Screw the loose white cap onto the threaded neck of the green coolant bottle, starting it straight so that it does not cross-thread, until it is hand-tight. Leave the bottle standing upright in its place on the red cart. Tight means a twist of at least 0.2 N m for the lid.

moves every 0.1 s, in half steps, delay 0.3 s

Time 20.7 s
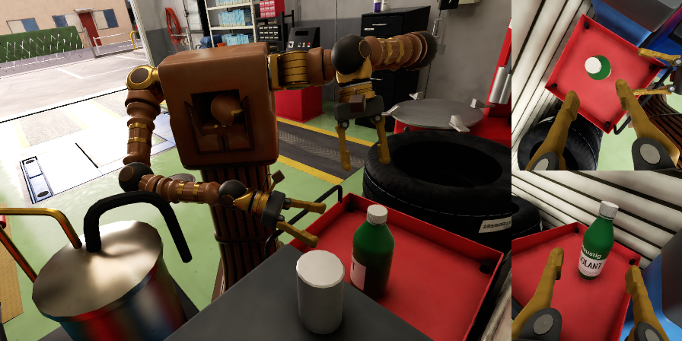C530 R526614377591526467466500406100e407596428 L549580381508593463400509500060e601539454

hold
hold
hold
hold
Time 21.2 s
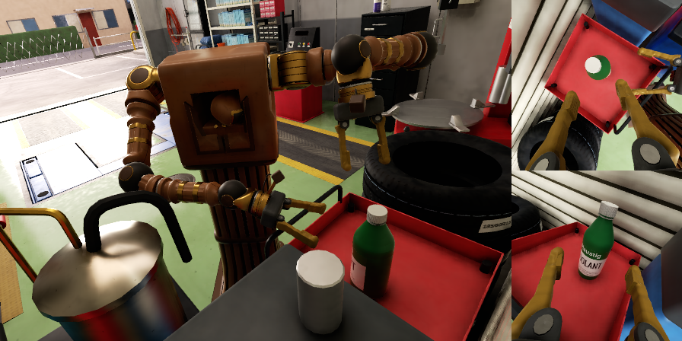C530 R526614377591526467466500406100e407596428 L549580381508593463400509500060e601539454

done
